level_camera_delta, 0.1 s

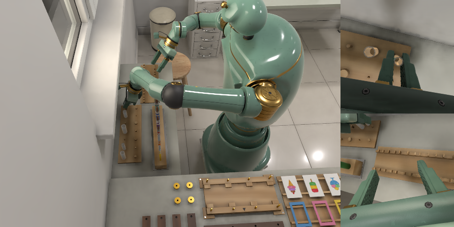R -70 933 969, -54 75 -39, -41 17 90, 66. L -219 1019 789, -43 90 -3, -8 0 100, 12. Base. Camera 1809, 0 81 58, 100 0 0

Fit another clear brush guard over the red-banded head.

R500500500500500500500 L523476476500500501488 B500500500
